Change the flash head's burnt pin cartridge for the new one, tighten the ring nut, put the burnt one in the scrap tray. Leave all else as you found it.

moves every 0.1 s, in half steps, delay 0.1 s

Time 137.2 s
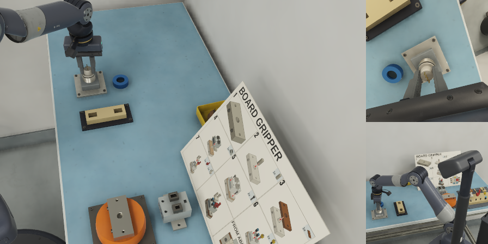C550 R439712475500600500401500490025e403619406

hold
R500500497
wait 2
R500500497500500500540
R500500497500500500540
R500500497500500500540
R500498497500500500532
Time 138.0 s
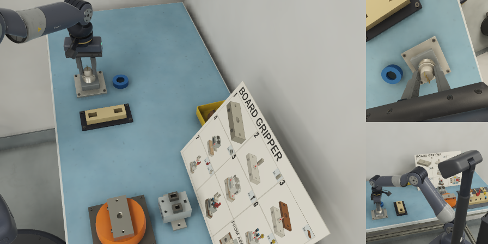C550 R439712475500600500401500490040e404619406

hold
hold
hold
hold
R499488498
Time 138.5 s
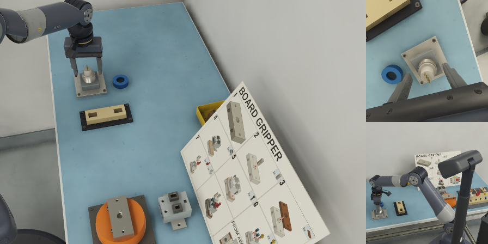C550 R439712475500600500401500490068e404619406

R499468498
R506454498500492500500
R519450498500482500500
R541460502500470500500
R569476506500460500500
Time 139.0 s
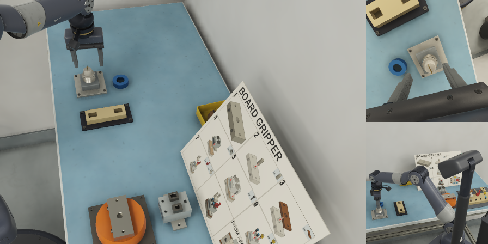C550 R444702475500600500403500477068e405618405

R584500509500454500500
R584518509500454500500
R570538507502454499500
R548558504502456499500
R527562500500464497500
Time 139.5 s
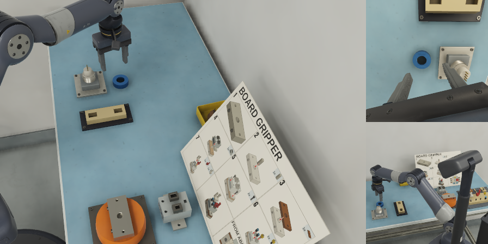C550 R463709478499600500421499438068e416631410

R512552499500476497500
R502530499500488500500
R499510498
hold
hold
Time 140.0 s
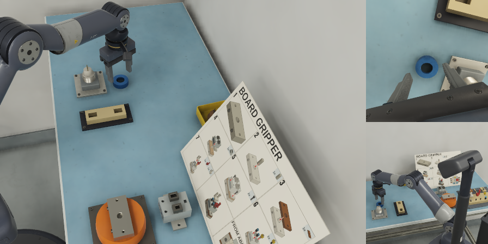C550 R465717478500600500429500429068e418634412

hold
R499520498
R499538498
R500540497
R500530497
R500518497
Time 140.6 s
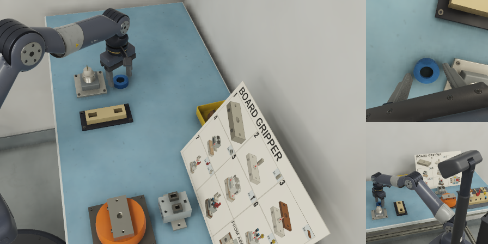C550 R465724478500600500429500429068e419637413

hold
R500496500502498499500
hold
R499498498
R500500497500500500460
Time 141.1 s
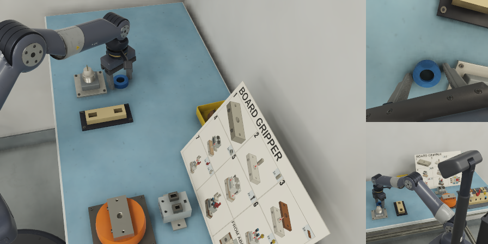C550 R465726478500600500430500429068e419637414

R500498497500500500460
R500498497500500500460
R499498498500500500460
R499498498500500500490
R499498498500500500490
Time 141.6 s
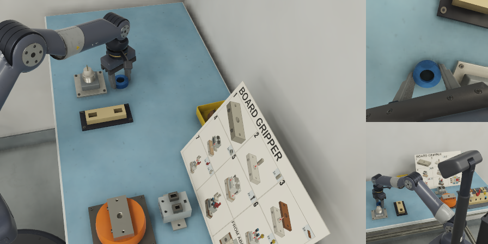C550 R465726478500600500430500429053e419637414

R500494497500500500490
R500480497
R500460497
R499444498500490500500
R498438497500478500500
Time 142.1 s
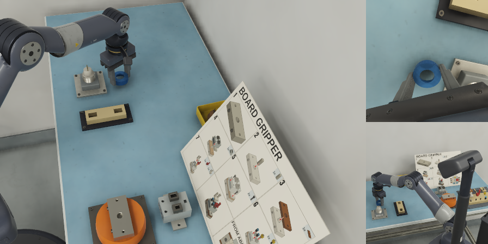C550 R465718478500600500432500427053e418635412

R495440496500462500500
R490446497500450500500
R485452496500444500500
R478456494500442500500
R470462493500442500500
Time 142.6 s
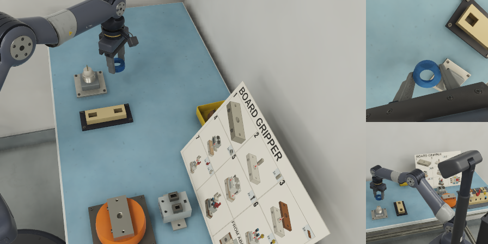C550 R462705478500600500471500404053e415628409

R462468493500442500500
R457480492500444500500
R452488493500442500500
R451494492500442500500
R450498490500442500500
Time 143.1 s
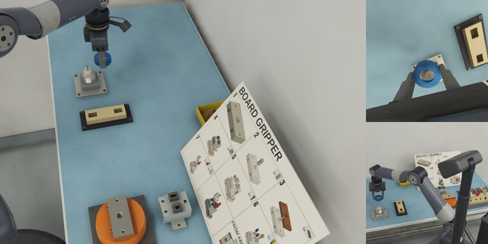C550 R450700476500600500527500404053e408621406

R453502490500444500500
R456508491500444500500
R465524494500446500500
R479534496501452502500
R489534496501472502500
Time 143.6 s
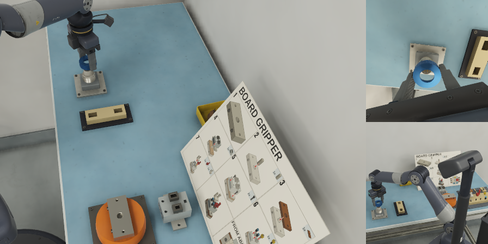C550 R440705475500600500570500429053e403617405

R496526495500490500500
R500512497
hold
hold
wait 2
R499500498
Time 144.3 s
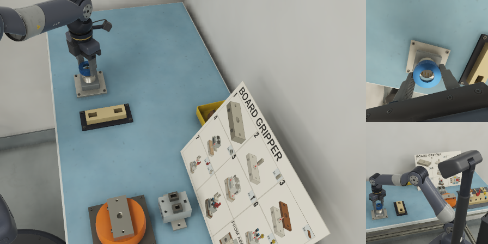C550 R439709475500600500574500432053e403618405

R499504498502500499500
R500506497
R500506497
R500508497
R499508498
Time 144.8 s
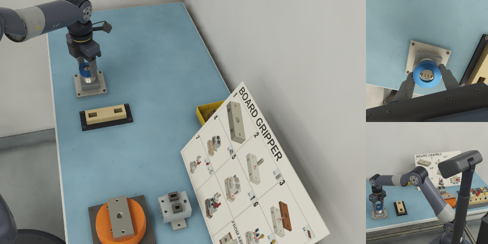C550 R439711475500600500574500432053e403618406

R499506498
R500506497
R500508497
R500508497
R500506497
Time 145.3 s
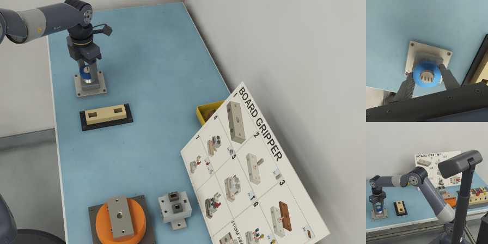C550 R439714475500600500574500432053e404619407

R500504497
hold
hold
R500502497500546500500
R500502497500592500500
R500502497500610500500
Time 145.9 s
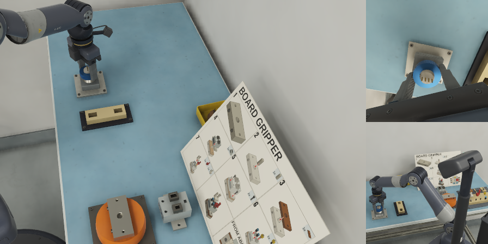C550 R439714475500600500556500417053e404619407

R502502496501610502500
R502502496501612502500
R502502496501610502500
R502502496501612502500
R502502496501612502500
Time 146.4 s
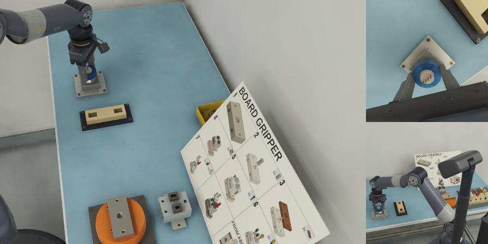C550 R439714475500600500458500409053e404620407

R501502494500612500500
R501502494500610500500
R501502494500612500500
R501500494500612500500
R501500494500612503500
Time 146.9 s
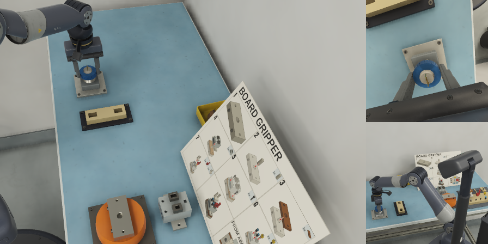C550 R439714475501600500400501490053e404619407

R501500494501610502500
R501500494501612502500
R501500494500610503500
R501500494500610503500
R499500496500610503500
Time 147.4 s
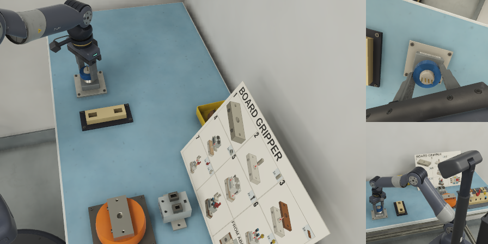C550 R439714475500600500440500580053e404620407

R499498496501612502500
R499498496501612502500
R499498496501610502500
R499498496501612502500
R499498496501612502500
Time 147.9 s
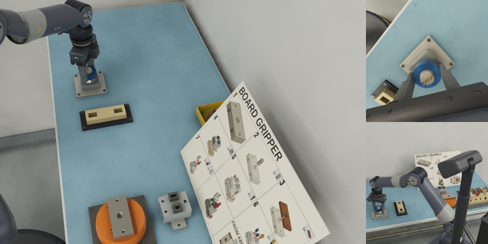C550 R439714475500600500539500592053e404620407

R499498496501612502500
R499498496500612500500
R499498496500610500500
R499498496500610500500
R499498496500602500500
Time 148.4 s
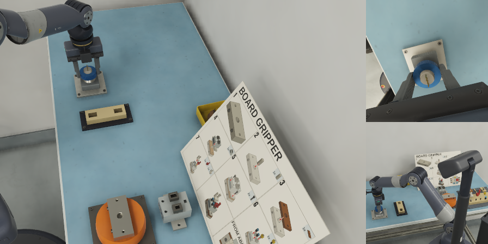C550 R439714475500600500599500513053e404620407

R499498496500566500500
hold
hold
hold
R499498496500502500510
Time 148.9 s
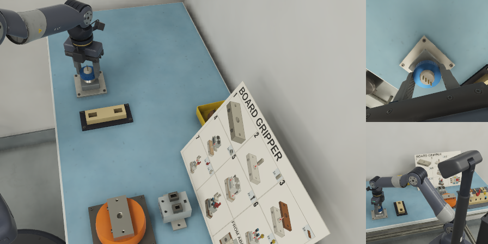C550 R439714475500600500597500475053e404620407

R499498496500502500507
hold
hold
R500498497500476500500
R500498497500436500500
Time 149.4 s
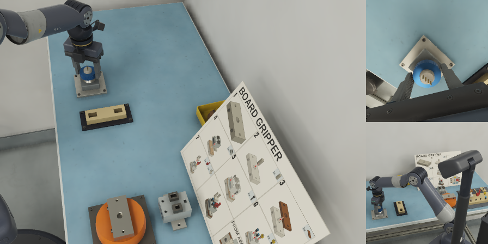C550 R439714475500600500598500481060e404620407

R500498497500410500500
R500498497500400500500
R500498497500398500500
R500498497500400500500
R500498497500398500500
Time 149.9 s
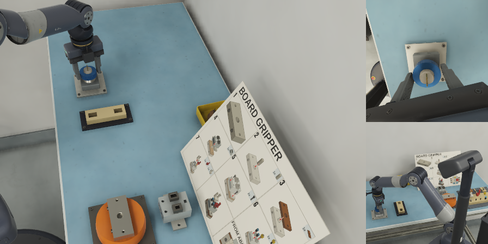C550 R439714475500600500575500566060e404620407

R499498498502398499500
R499498498502398499500
R499498496500398500500
R500498497500398500500
R500498497500400500500
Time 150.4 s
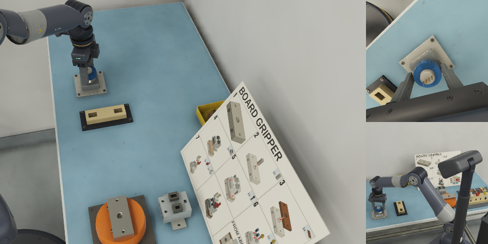C550 R439714475500600500488500599060e404620407

R499498498499400498500
R500498497499398498500
R500498497500398500500
R500498497500398500500
R499498498502400499500
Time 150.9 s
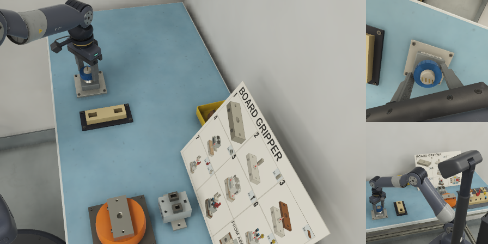C550 R439714475500600499412500548060e404620407

R499498498502398499500
R500498497500398500500
R500498497500400500500
R500498497500398500500
R500498497499398498500
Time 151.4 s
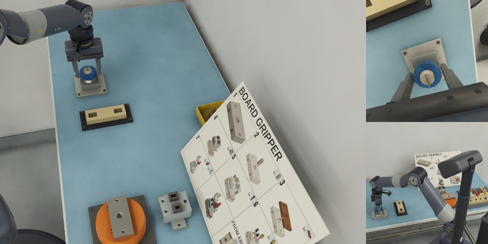C550 R439714475500600500410500456060e404620407

R499498498500398497500
R499498498502398499500
R500498497500422500500
R500500497500464500500
R499498498500490500500
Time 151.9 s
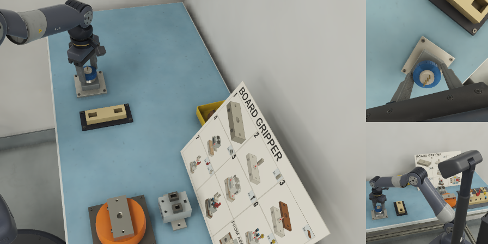C550 R439714475500600500464500407060e404620407

hold
R500498497
R500500497500502500460
R500498497500500500460
R500498497500500500460
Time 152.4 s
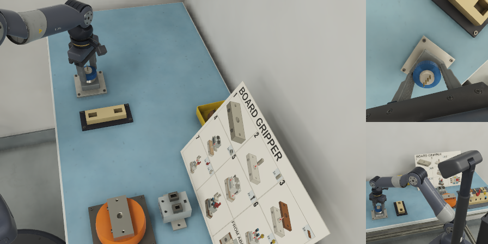C550 R439714475500600500464500407053e404620407

R499498496500500500490
R499498496500524500490
R499498496500564500490
R499498496500592500500
R499498496501600502500
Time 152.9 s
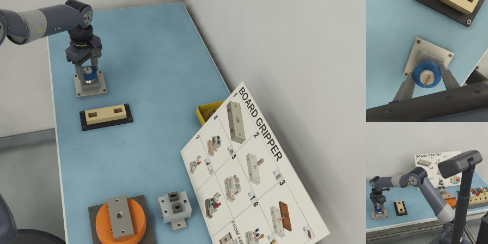C550 R439715475500600500430500429053e404620407

R499498496501600502500
R499498496500602500500
R500498497500602500500
R500498497501602502500
R500498497501602502500
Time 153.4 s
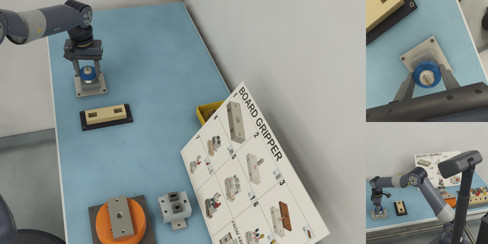C550 R439715475500600500401501516053e404620407

R500498497501602502500
R500498497501602502500
R500498497501602502500
R500498497501600502500
R502498496501600502500
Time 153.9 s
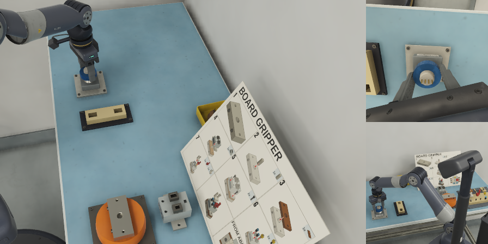C550 R439715475501600499457501590053e404620407

R502498496501602502500
R502498496501602502500
R502498496503600500500
R502498496502600499500
R501498494500602500500
